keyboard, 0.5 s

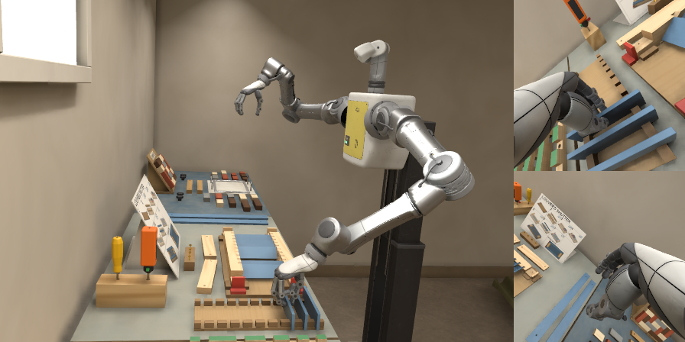R -26 109 2001, 0 100 0, -94 0 -34, 62, tips 12 12 134, 25 90 136, 6 89 136, -11 90 131. L 123 582 1155, 0 100 0, 99 0 13, 7, tips 17 -39 135, 25 -62 136, 7 -61 136, -11 -44 71. Base. Camera 1475, 1 18 98, 100 -6 0

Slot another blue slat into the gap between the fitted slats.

L> r25 w1 x7 thumb 1 -11 -4 index -1 5 -1 middle -1 4 -2 ring 0 0 -3
